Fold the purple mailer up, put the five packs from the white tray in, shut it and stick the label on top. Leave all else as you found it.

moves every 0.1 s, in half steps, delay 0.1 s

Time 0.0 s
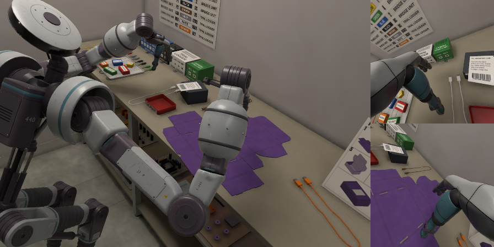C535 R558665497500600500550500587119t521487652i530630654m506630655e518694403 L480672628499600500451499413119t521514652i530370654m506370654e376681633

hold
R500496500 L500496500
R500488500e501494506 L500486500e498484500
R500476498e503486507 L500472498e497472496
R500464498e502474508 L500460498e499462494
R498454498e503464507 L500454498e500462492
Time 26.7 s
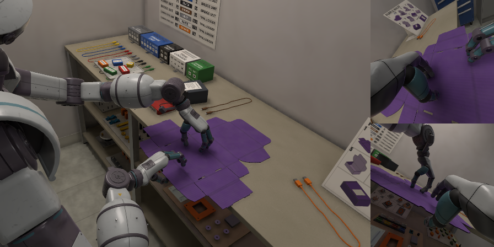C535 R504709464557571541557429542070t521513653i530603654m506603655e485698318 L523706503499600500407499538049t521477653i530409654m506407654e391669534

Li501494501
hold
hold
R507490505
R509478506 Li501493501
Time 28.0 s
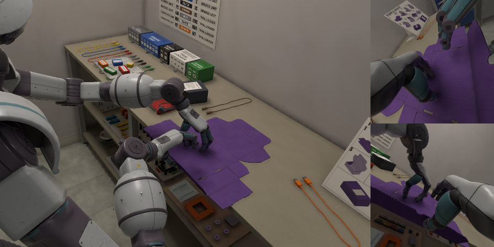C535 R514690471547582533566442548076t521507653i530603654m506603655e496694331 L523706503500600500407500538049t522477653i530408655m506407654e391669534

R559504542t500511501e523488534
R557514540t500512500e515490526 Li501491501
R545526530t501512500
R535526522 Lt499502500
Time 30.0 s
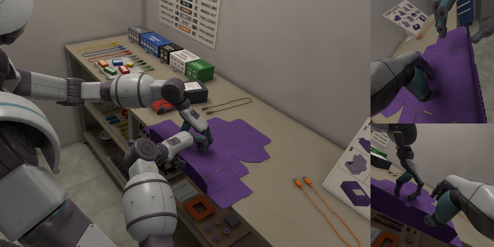C535 R520687462542584535569445548065t523518654i530603654m506603655e500688323 L523706503499600500407499538042t522471652i529408654m506409654e391669534

R532448453513494536500t499496500e531430429 L493464485502476500500t499508501i501497500m500497500
R541448459512494539500e532424435 L489474476502464500500
R552462463512494540500e526426436 L488490472500460498500
R565476469512494540500e518426437 L490500471500458498500
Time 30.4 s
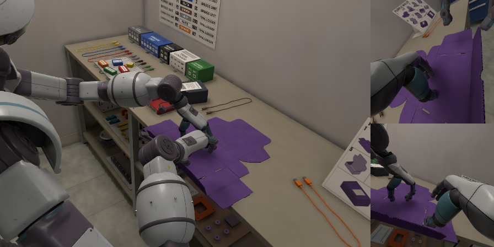C535 R526677453520588543579459547069t522514654i530603654m506603655e506675308 L521701500499600500402499520048t521476653i530407654m506407654e390669535

R574492473512494540500e513430438 L491504473500458498500
R579498475514494540500e510434445 L493500473502458498500
R581502474514494540500 L489502474502458500500
R581502474514494540500 L488502472502460500500
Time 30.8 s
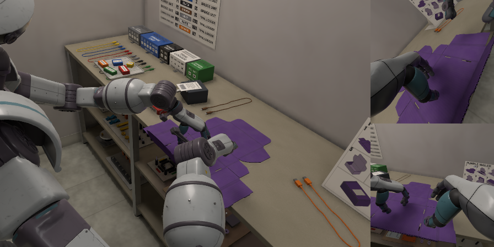C535 R539675449494586551585478547069t522514654i530603654m506603655e509661297 L519701494501600500400501491050t521477653i530407654m506406654e388674531

R583500476514496540500 L490500471500460498500
R581504476514496540500 L490504471500458498500
R579508478514496540500 L491504473502458500500
R576516483512496540500 L491512473502462500500
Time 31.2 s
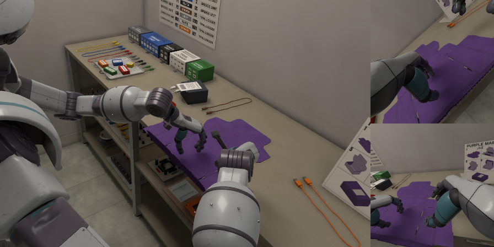C535 R554674444469575558587498550069t522514654i530603654m506603655e511652292 L517701489502600500407502463050t521477653i530407654m506406654e391680525

R571526490512494540500 L493518477502466500500
R561538500514494540500 L495528485
R555548510514496538500 L497530494500492502500e500510490
R547564519512496539500 L498530500e494502499
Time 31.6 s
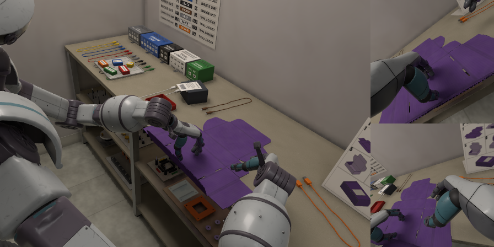C535 R566678443447558562583517554069t522514654i530603654m506603655e513654296 L516704485503600501416503446050t521477653i530407654m506406654e394686518

R542574527512496539500 L498524502
R537582532514496538500 L500516500
R534582530511496537500 Lt501500500
R527564525510496529500 Li499500501m500501501
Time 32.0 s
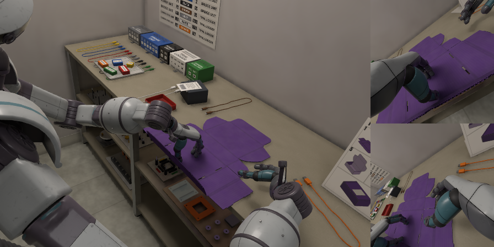C535 R574691448432535565574533559069t522514654i530603654m506603655e514667311 L516706485502600501416502446050t521477653i530406654m506406654e393686518

R520542519506498521500
R508522511
R503510504
hold
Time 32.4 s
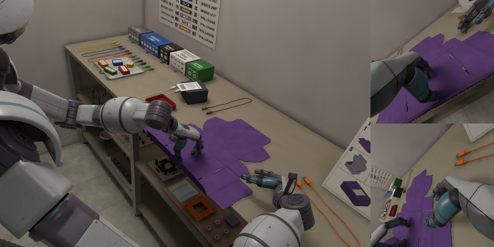C535 R576698451427524564568540562069t522514654i530603654m506603655e513673323 L516706485502600501416502446050t521477653i530407655m506407655e393686518

Lt502500501
hold
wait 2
R500502500
hold
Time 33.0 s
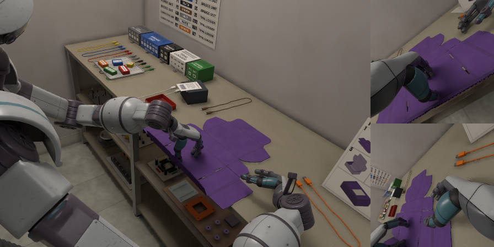C535 R577698451428524565568540561069t522514654i530603654m506603655e513673323 L516706485502600501416502446050t521477653i530407655m506407655e393686518

hold
Li501500499
Lt503501500
Lm499500499
L500516500504500497500
L498514498507500493500i499500501
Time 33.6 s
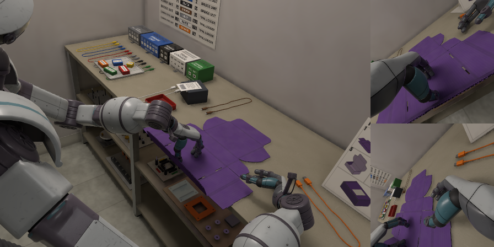C535 R576698451428524565568540561069t522514654i530603654m506603655e513673323 L516706485502600501416502446050t521477653i530407654m506407654e393686518

L495514497511500486500
L493512497515500481500m500500501
L493512495518500476500m501500501
L493512495518498476500i500499500
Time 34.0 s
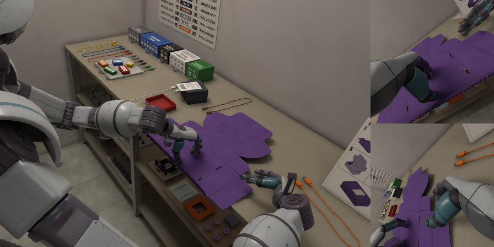C535 R576698451428524565568540561069t522514654i530603654m506603655e513673323 L516706485512599508417514447050t522478653i530408655m505407654e389688518

R497502507 L493512495518498476500t502499501
R489502516 L495512495518500478500e465514497
R479504530 L497512496515500481500e471510497
R472504542 L500514498511500486500i500499500
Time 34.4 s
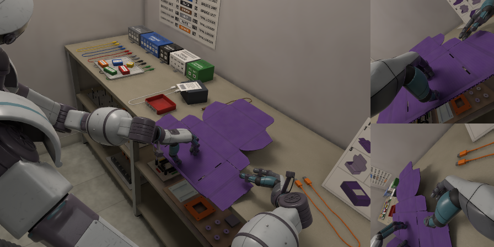C535 R575698453428524565568540561069t522514654i530603654m506603655e513674323 L515706484527594520421533449050t522478654i530407655m506407655e383691517

R466502554 L500514500506500491500
R457500563 L502514502
R453502570e501510526
R449502575e501510528 Lt502499500m500499500
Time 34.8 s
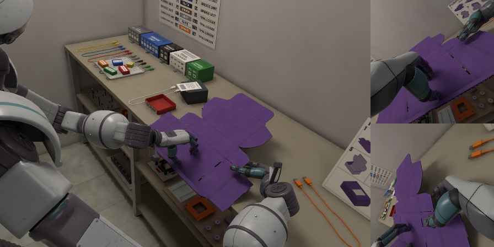C535 R567698464428524565568540561069t522514654i530603654m506603655e513676326 L514705484532592523422539451050t522478654i530407655m506407655e380692517

R453502570e501510528
R457502563e499512529
R472500544e500506520
R486502523
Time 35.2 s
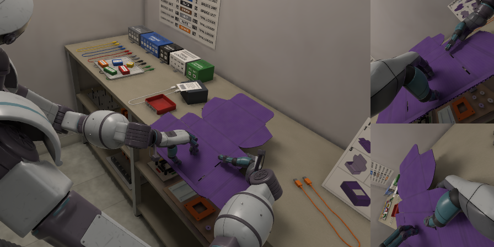C535 R557698477428525564568540561069t522514654i530603654m506603655e513678332 L514705484532592523422539451050t522477654i530407655m506407654e380692517

Lt502499499
hold
Lt502498499m499499500
Lt502497500
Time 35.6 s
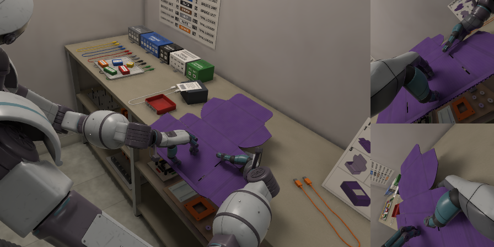C535 R557698479428524565568540561069t522514654i530603654m506603655e513678333 L514706484532592523422539450052t521479653i530407655m506407654e380692517

R498504502502498500500 L505512503498500502500i501499500
R498506502503498495500 L507512505495500507500t502496500
R496508503506500489500 L509512506492500514500
R494510503510500480500 L512514508487500519500m501500500
